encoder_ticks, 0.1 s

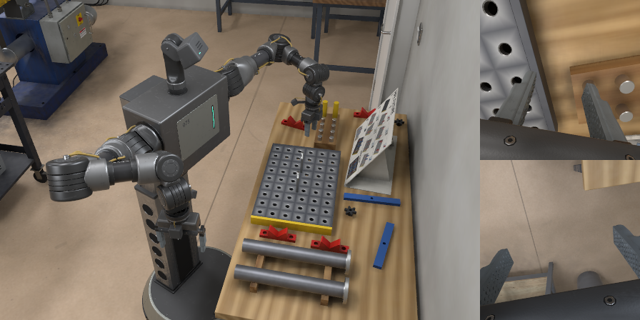R joints 147 56 -132 133 -77 27 -138, 376 -383 1172, 0 0 -100, 90 45 0, 110. L joints 112 97 -122 117 -82 -7 109, 278 574 958, 0 -1 -100, 2 100 -1, 51. Torso joints 817. Base. Camera 1069 -999 2238, -47 61 -64, 81 58 -3
3719,2686,545,3556,1174,2351,475,110,3317,3155,664,3383,1117,1971,3287,51,817,0,0,2048

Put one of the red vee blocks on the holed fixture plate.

3721,2685,546,3554,1172,2354,474,110,3167,3243,787,3344,1147,1969,3187,51,815,0,0,2048
